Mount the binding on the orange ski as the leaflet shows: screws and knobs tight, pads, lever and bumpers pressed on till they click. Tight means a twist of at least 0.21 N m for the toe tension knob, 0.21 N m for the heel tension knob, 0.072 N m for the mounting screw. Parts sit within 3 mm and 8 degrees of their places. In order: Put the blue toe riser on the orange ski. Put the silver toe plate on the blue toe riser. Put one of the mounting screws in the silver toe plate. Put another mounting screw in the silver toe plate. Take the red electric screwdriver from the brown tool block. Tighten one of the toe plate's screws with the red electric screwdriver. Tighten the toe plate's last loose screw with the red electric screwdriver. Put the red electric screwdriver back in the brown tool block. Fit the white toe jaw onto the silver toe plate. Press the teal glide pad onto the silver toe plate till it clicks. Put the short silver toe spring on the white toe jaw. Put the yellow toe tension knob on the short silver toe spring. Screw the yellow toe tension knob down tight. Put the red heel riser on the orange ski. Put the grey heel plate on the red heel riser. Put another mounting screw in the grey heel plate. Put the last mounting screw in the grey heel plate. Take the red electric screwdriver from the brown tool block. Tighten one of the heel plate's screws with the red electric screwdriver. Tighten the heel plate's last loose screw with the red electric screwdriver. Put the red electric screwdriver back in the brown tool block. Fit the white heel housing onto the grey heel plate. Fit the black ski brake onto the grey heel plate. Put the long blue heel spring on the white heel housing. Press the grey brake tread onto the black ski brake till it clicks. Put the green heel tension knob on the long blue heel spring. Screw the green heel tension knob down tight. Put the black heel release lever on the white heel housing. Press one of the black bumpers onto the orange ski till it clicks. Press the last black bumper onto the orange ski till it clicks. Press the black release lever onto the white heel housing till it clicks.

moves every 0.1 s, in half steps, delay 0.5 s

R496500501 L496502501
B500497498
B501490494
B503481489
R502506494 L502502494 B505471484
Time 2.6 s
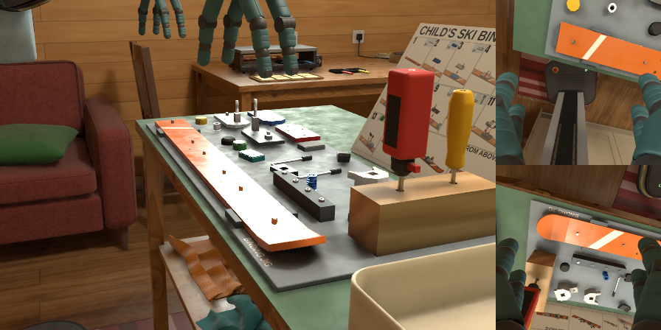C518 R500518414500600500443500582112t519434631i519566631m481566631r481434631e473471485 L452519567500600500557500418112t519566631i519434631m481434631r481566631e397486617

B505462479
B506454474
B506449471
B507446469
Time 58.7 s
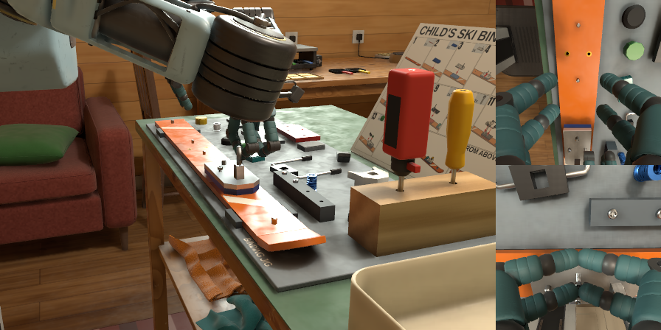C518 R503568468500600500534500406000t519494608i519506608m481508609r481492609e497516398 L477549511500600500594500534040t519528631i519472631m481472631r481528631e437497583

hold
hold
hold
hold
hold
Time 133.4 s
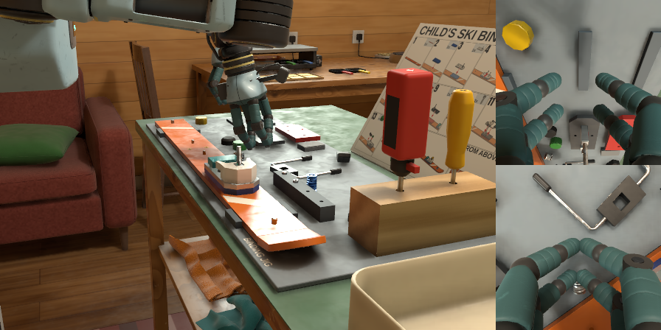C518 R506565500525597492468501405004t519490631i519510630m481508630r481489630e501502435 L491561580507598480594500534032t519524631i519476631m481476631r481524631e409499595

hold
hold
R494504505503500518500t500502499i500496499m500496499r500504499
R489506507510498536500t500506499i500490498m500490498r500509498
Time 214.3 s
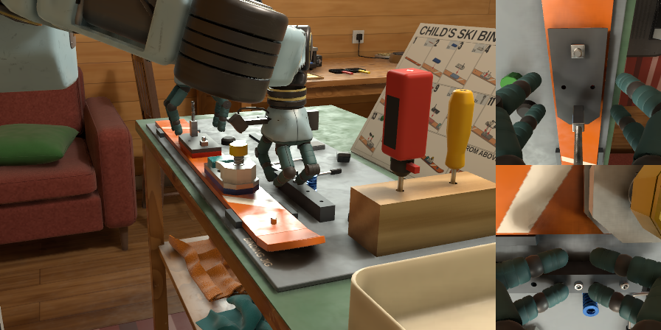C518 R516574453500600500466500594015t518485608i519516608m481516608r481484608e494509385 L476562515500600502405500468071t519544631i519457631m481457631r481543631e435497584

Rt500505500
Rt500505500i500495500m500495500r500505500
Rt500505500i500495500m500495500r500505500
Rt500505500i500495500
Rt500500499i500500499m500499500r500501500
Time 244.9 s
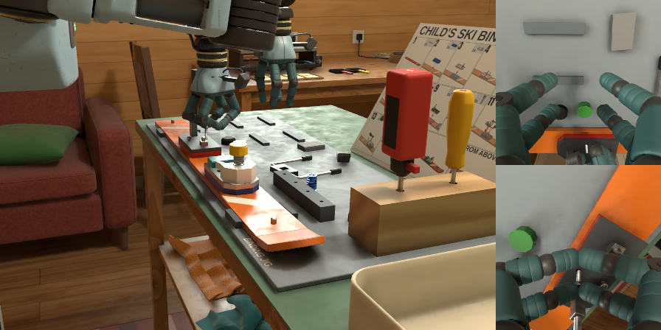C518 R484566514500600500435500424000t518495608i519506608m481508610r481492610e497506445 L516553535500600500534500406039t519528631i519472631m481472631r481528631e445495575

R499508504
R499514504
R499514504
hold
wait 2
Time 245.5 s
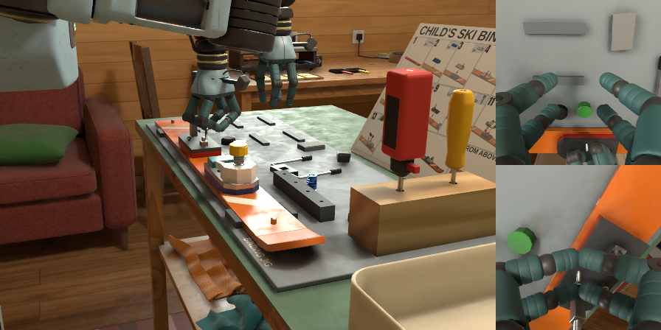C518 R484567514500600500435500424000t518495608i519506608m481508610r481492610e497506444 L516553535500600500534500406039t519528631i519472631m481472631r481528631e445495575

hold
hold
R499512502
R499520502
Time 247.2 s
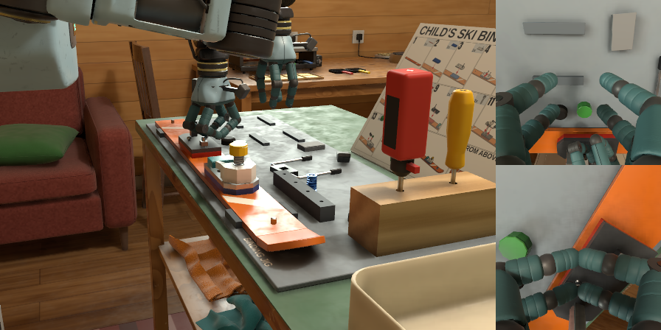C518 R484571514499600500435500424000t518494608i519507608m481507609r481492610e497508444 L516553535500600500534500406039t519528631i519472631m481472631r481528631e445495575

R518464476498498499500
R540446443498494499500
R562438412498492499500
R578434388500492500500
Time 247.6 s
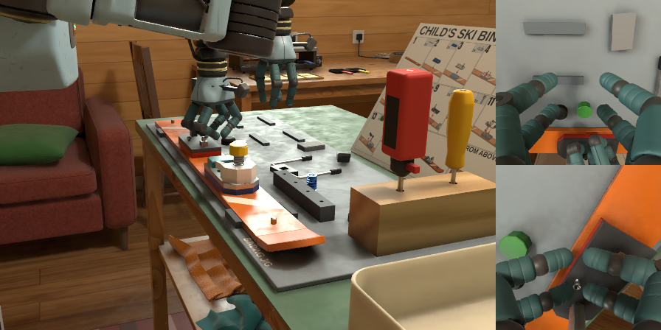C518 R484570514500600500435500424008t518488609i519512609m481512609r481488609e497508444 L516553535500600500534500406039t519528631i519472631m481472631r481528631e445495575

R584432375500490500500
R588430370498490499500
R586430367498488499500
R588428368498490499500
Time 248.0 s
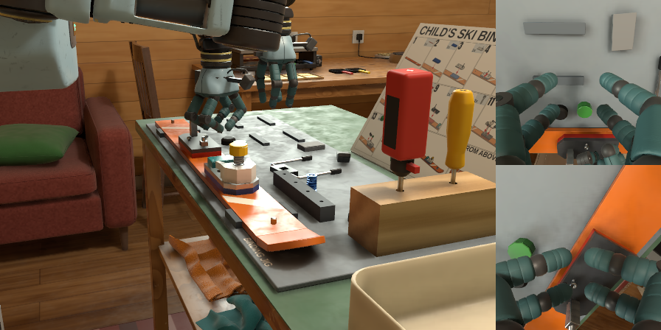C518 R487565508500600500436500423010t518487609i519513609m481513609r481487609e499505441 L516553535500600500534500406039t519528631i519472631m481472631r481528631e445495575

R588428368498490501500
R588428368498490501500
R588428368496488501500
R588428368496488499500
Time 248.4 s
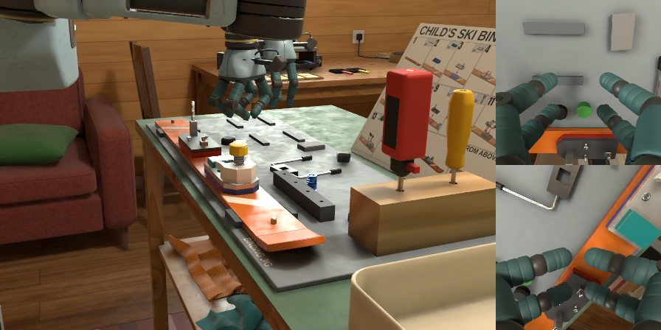C518 R500554489500600501440501420010t518487609i519513609m481513609r481487609e504499421 L516553535500600500534500406039t519528631i519472631m481472631r481528631e445495575

R588428368498490499500
R587428366498490499500
R587428366498490499500
R587428366498490499500e454480425
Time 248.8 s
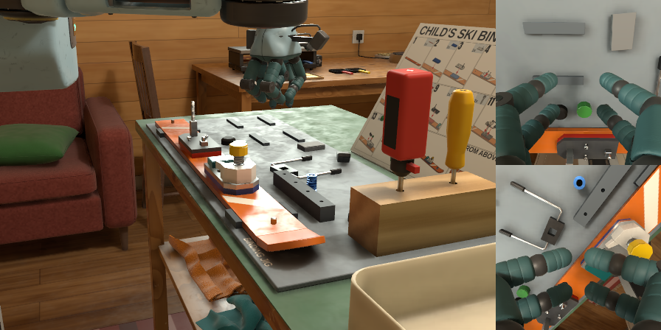C518 R516541466500600501446501416010t518487609i519513609m481513609r481487609e501493396 L516553535500600500534500406039t519528631i519472631m481472631r481528631e445495575

R589428366498490501500e457482437
R588430368498490499500e465480452
R582432374498490499500
R568444393498490499500
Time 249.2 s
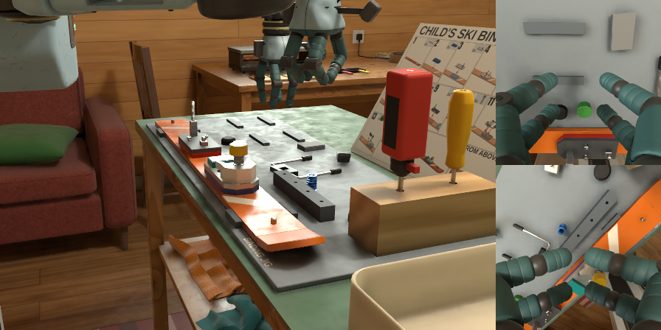C518 R530530445500600501451501413010t518487609i519513609m481513609r481487609e495490383 L516553535500600500534500406039t519528631i519472631m481472631r481528631e445495576

R550456417
R530474449
R514486475
hold
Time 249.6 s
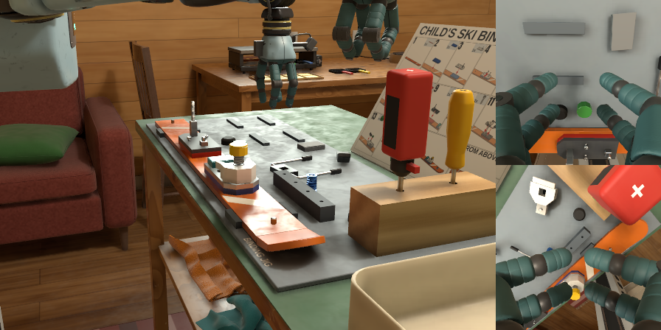C518 R542520427500600501455501411010t518487609i519513609m481513609r481487609e492487378 L516553535500600500534500406039t519528631i519472631m481472631r481528631e445495576

hold
hold
R497500503
Rt500499500r500500501
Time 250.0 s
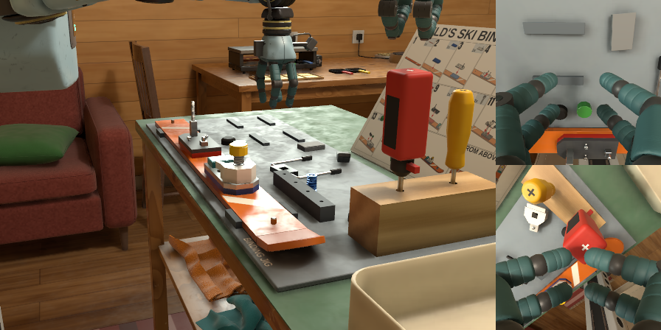C518 R550514413499600501458500409010t518487609i519513609m481513609r481487609e490484377 L516553535500600500534500406039t519528631i519472631m481472631r481528631e445495576

Rt500494507i500506507m500505507r500495508
Rt500479518i500522519m500521519r500479519
Rt500461522i500541522m500541522r500459522
Rt500454514i500544516m500543516r500457516
Ri500537506m500536506r500464506
Rt500482499i500521500
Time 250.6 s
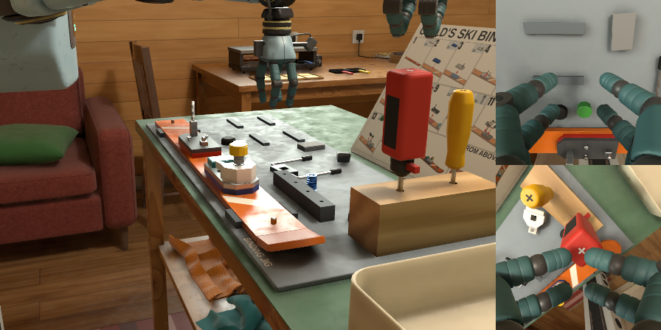C518 R550513413500600500458500409010t518487610i519513609m481513609r481486609e490484377 L516553535500600500534500406039t519528631i519472631m481472631r481528631e445495576

Rm500510499
hold
Rt500506500i500495499m500495499r500505499
R497504503t500512500i500488500m500488500r500511500
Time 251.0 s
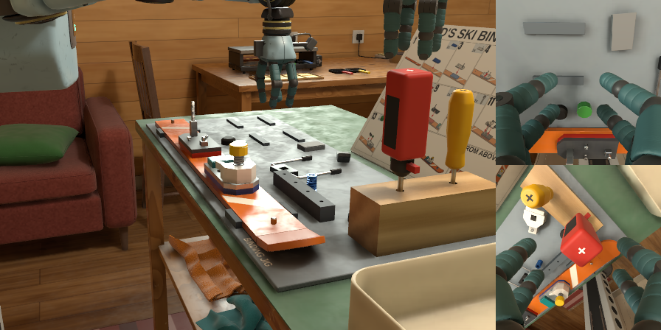C518 R550513413500600500458500409091t518445632i519551632m481551632r481449632e490484377 L516553535500600500534500406039t519528631i519472631m481472631r481528631e445495576

R497508503501498498500t500512500r500511500
R498512501t500511500i500489500m500489500r500511500
R496512501t500512500i500489500m500489500r500511500
R496512501t500512500i500489500m500489500r500511500
R495512503t500511500i500489500m500489500r500511500
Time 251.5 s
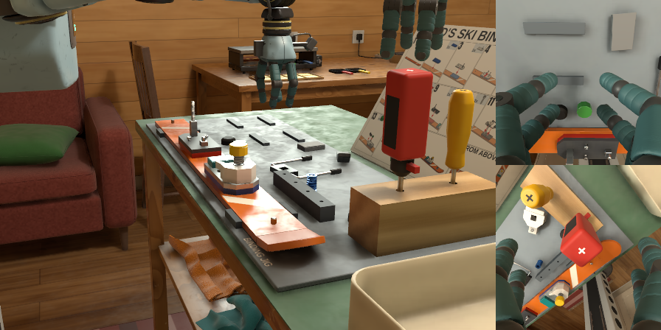C518 R550513413500600500458500409112t518435631i519565631m481565631r481435631e490484377 L516553535500600500534500406039t519528631i519472631m481472631r481528631e445495576

R497514503502500499500t500511500i500489500m500489500r500511500
R497514503t500511500i500489500m500489500r500511500
R496516501t500505500i500489500m500489500r500511500
R496524501t500505500i500495500m500496500r500504500
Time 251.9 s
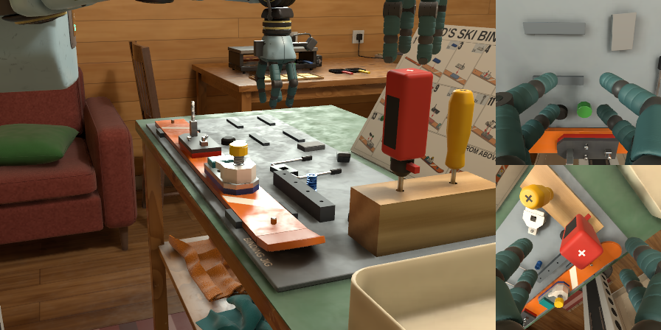C518 R551515413501600500459500409082t518452631i519550631m481550632r481450632e490485376 L516553535500600500534500406039t519528631i519472631m481472631r481528631e445495576

R495546503i500495500m500495500r500505500
R497568503500498500500t500507499i500491498m500491498r500509498
R497586503t500501499i500498499m500498499r500502499
R497592503m500499500r500501500
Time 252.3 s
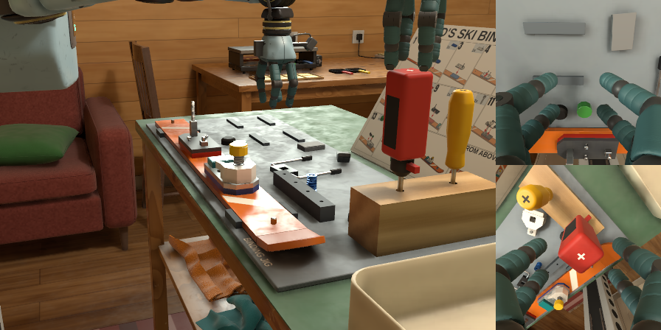C518 R551517413501600501459501409059t519464631i519539632m481539632r481461632e489485375 L516553535500600500534500406039t519528631i519472631m481472631r481528631e445495576

R495582503t500498500
R495566503
R495542503
hold
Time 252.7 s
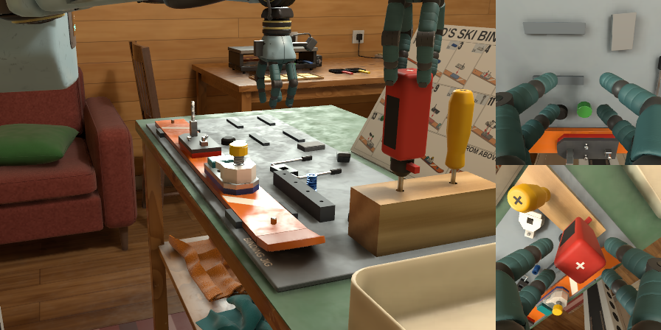C518 R550524412501600501459501409043t519471631i519530631m481530631r481470631e488488373 L516553535500600500534500406039t519528631i519472631m481472631r481528631e445495576

R497508503
Rt500505501i500495501m500494500r500506500
Rt500511501i500489501m500488500r500512500
Rt500512501i500489501m500487500r500513500
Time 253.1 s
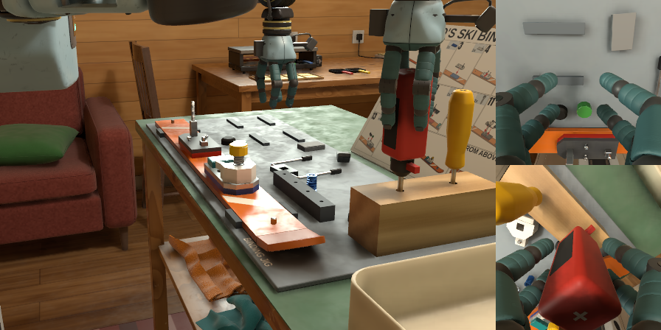C518 R550535412501600501460501409046t519469631i519531631m481531631r481469631e487491372 L516553535500600500534500406039t519528631i519472631m481472631r481528631e445495576

Rt500512500i500488500m500488500r500512500
Rt500503498i500495498m500495498r500506498
R497502503t500510495i500483493m500480492r500520492
Rt500517490i500473485m500468483r500531483
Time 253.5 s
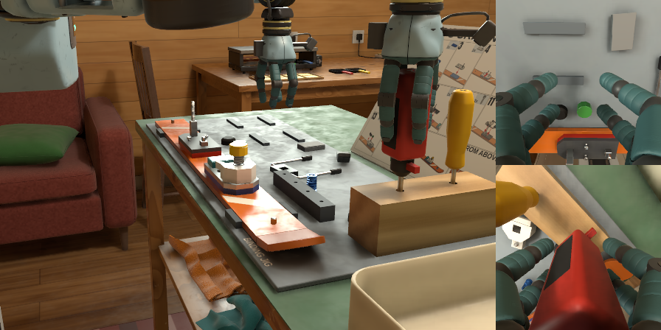C518 R550538412501600501460502408043t519471631i519530631m481529631r481471631e487492371 L516553535500600500534500406039t519528631i519472631m481472631r481528631e445495576

Rt500518491i500473486m500467483r500532483
Ri500474486m500468483r500532483
hold
Rt499516493
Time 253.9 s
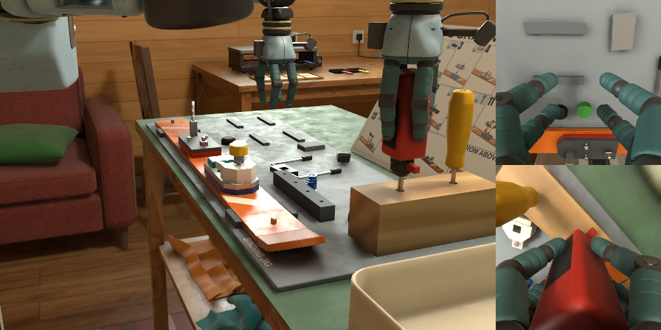C518 R550538412501600501460502409023t519481631i519519631m481522632r481478632e487492371 L516553535500600500534500406039t519528631i519472631m481472631r481528631e445495576

R497496503i500474487
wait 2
R497474503
R497450503
R497426503t500517492i500472485m500466481r500533481
R494412505t500520491i500468482m500463478r500537478
R493412510t500522489i500465478m500459474r500540474
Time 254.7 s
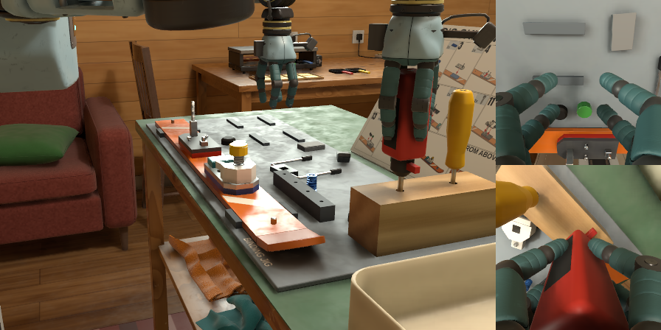C518 R550539412501600501460502409017t519484629i519517629m481519631r481481631e487492371 L516553535500600500534500406039t519528631i519472631m481472631r481528631e445495576

R485418521t499524488i500463476m500458471r500542471
R463444552t499523488
R440470588e498490499
R418494617e505498506
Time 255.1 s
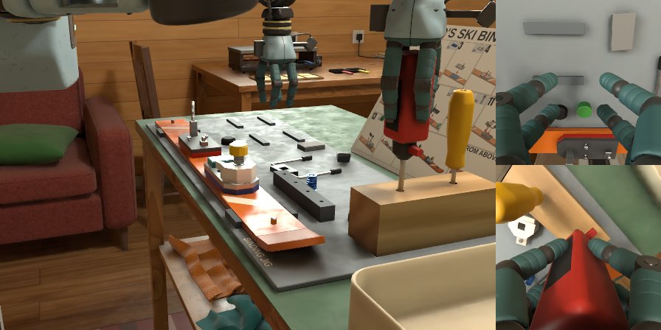C518 R550531412501600501460502409017t519484629i519517629m481519630r481481630e487491372 L516553535500600500534500406039t519528631i519472631m481472631r481528631e445495576

R407506635e510500514
R399510645e516506522
R399512647e520506529
R396514648501500504500e524502539
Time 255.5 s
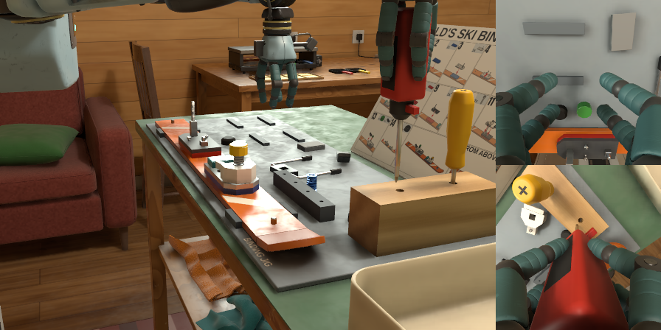C518 R548520416502600501460502409016t519484629i519516629m481519630r481481630e489487374 L516553535500600500534500406039t519528631i519472631m481472631r481528631e445495576

R396514648
R396512648
R396512648
R398514649499500502500
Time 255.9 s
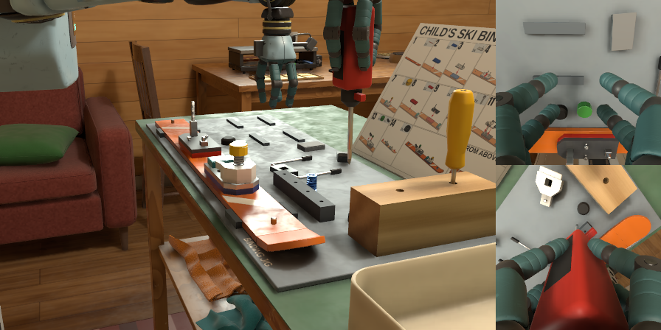C518 R533521439502600501460501409016t520484629i519516629m481519630r481481630e494486381 L516553535500600500534500406039t519528631i519472631m481472631r481528631e445495576

R398514649
R398514649
R398512649
R397512646
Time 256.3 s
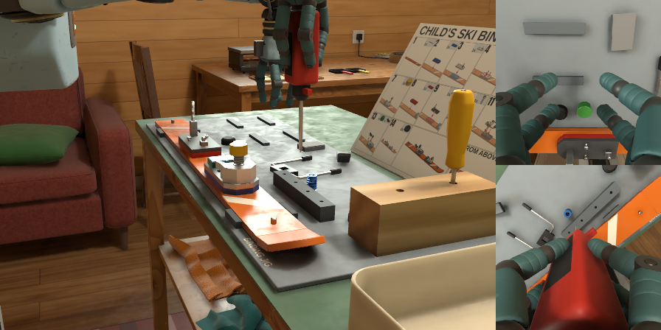C518 R520522458501600500460501409016t520484629i519516629m481519630r481481630e498485390 L516553535500600500534500406039t519528631i519472631m481472631r481528631e445495576

R399512647e491492598
R399514645501500502500
R405514640
R418512619t498522489i501464476m501459471r501541471
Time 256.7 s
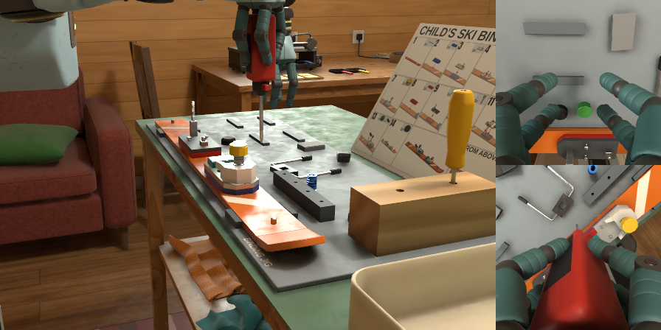C518 R505525481501600499460500408016t520484629i519516629m481518630r481481630e503484410 L516553535500600500534500406039t519528631i519472631m481472631r481528631e445495575

R436508593
R460504561
R479502533
hold
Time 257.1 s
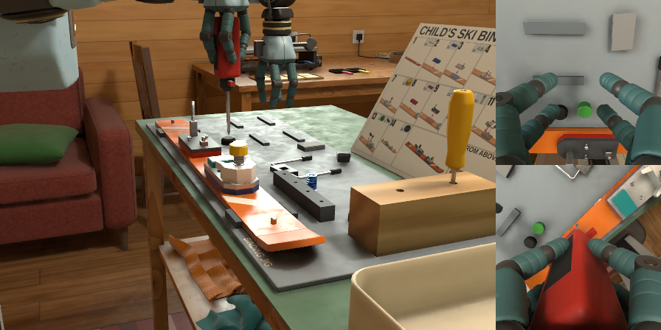C518 R488527505500600499460499408016t520485629i519516629m481518630r481481630e500482438 L516553535500600500534500406039t519528631i519472631m481472631r481528631e445495575

hold
hold
hold
R498502506i501464476m501459471r501541471
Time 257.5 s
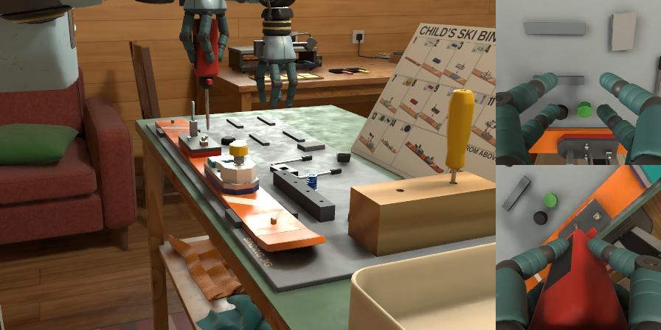C518 R480528517500600499460499408016t520484629i519516629m481518630r481481630e495482449 L516553535500600500534500406039t519528631i519472631m481472631r481528631e445495575

R500506506502500499500i501464476m501459471r501541471
R500510506t498522490i501464476m501459471r501541471
R501512504i501464476m501459471r501541471
R499512504i501464476m501459471r501541471
R499512504i501464476m501459471r501541471
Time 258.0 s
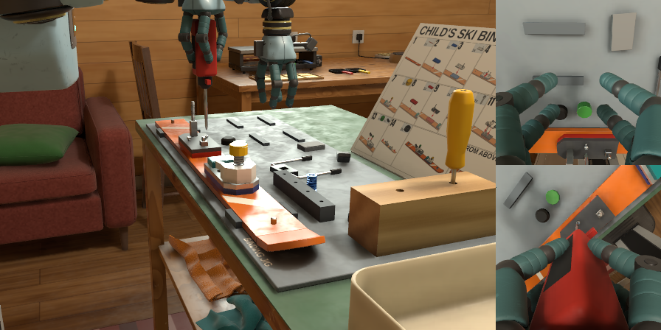C518 R480528517500600500460500408016t520484629i519516629m481518630r481481630e495482449 L516553535500600500534500406039t519528631i519472631m481472631r481528631e445495575

R499514504i502464476m501459471r501541471
R499514504i502464476m501459471r501541471
R499514504i502464476m501459471r501541471
R498518506i502464477m502459472r502541471
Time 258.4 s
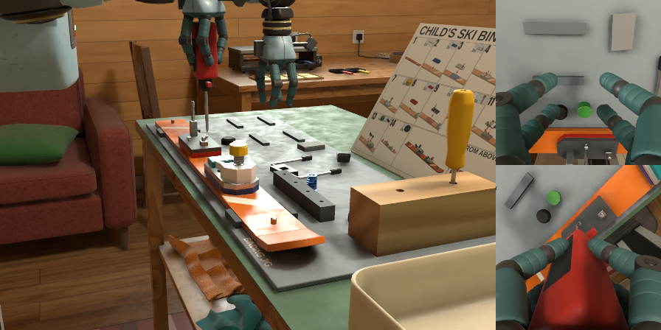C518 R480529517500600501460501409016t519484629i519516629m481518630r481481630e495483449 L516553535500600500534500406039t519528631i519472631m481472631r481528631e445495575

Ri502464477m502459472r502541471
R500518506i502464477m502459471r502541471
R500518506t499524487i500464476m500460473r500541473 L499502504
R500518506499500502500
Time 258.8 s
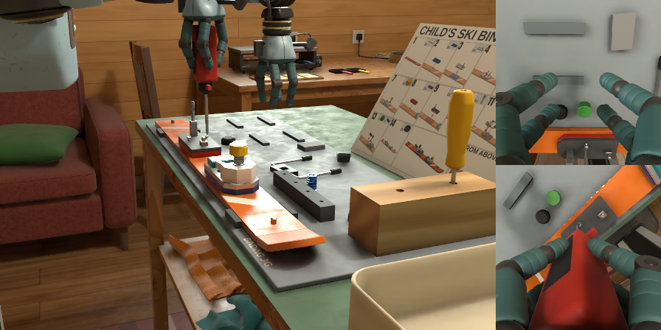C518 R480531517500600501460501409016t519484629i519516629m481518630r481481630e496484449 L516553535500600500534500406039t519528631i519472631m481472631r481528631e445495575

hold
hold
hold
R501518504
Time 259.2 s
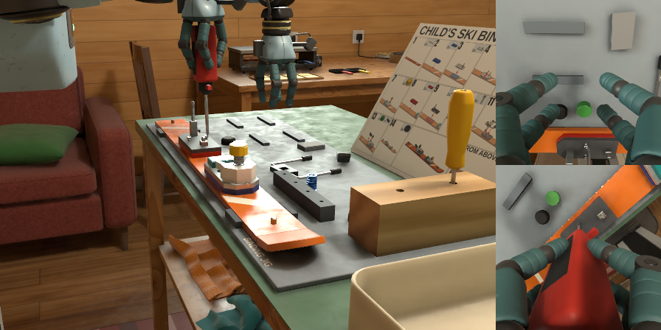C518 R480531517501600501460501409016t519484629i519516629m481518630r481481630e496484449 L516553535500600500534500406039t519528631i519472631m481472631r481528631e446495575

hold
hold
hold
hold
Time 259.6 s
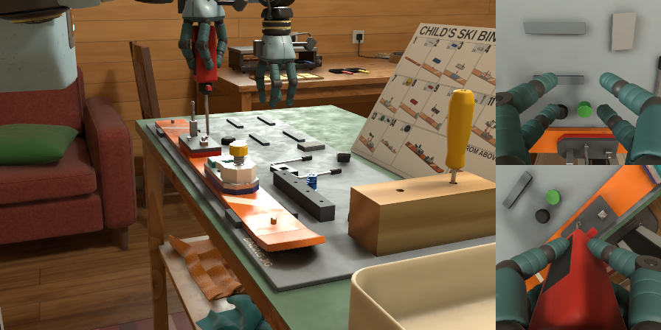C518 R480531517500600501460501409015t520485628i519516629m481518630r481481630e496484449 L516553535500600500534500406039t519528631i519472631m481472631r481528631e446495575

hold
R500516506
hold
hold
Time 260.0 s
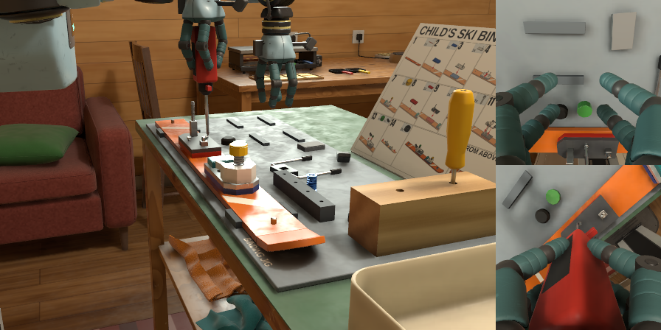C518 R480531517500600501460501409015t520484628i519515628m481517629r481481630e496484449 L516552535500600500534500406039t519528631i519472631m481472631r481528631e446495575

hold
R500516506
hold
hold
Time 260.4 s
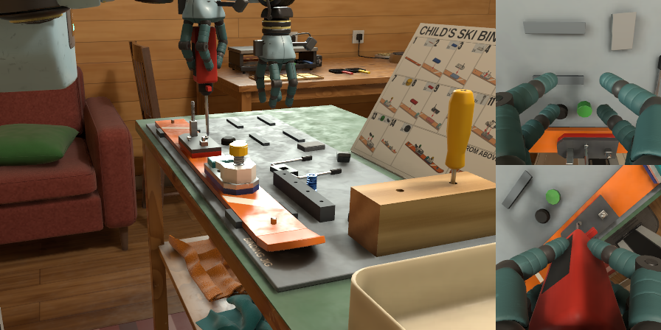C518 R480532517500600501460501409015t520484628i519515628m481517629r481481630e496484449 L516552535500600500534500406039t519528631i519472631m481472631r481528631e446495575

hold
hold
hold
hold
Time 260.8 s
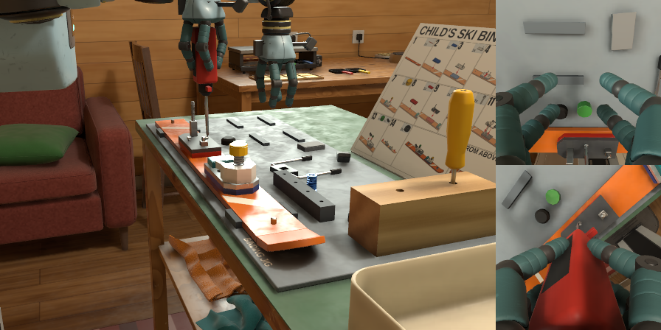C518 R480532517500600501460501409015t520484628i519516628m481517629r481481630e496484449 L516552535500600500534500406039t519528631i519472631m481472631r481528631e446495575

hold
hold
hold
R501516504
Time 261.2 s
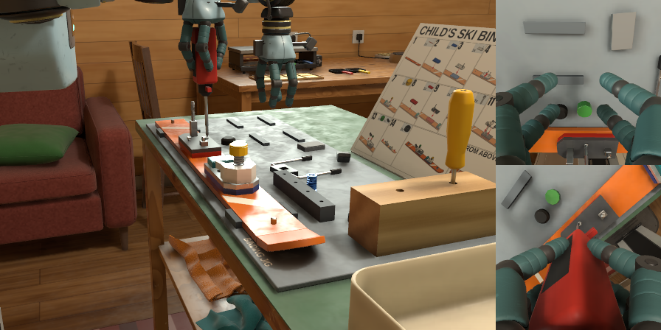C518 R480532517500600501460501409015t520484628i519516628m481517629r481481630e496484449 L516552535500600500534500406039t519528631i519472631m481472631r481528631e446495575

hold
hold
hold
hold
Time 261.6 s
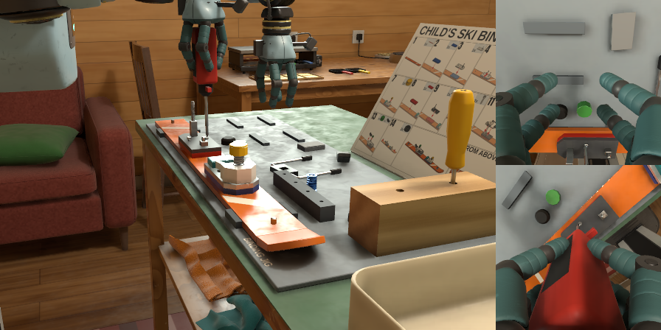C518 R480532517500600502460502409015t520484628i519516628m481517629r481481630e496484449 L516552535500600500534500406039t519528631i519472631m481472631r481528631e446495575

hold
hold
hold
hold
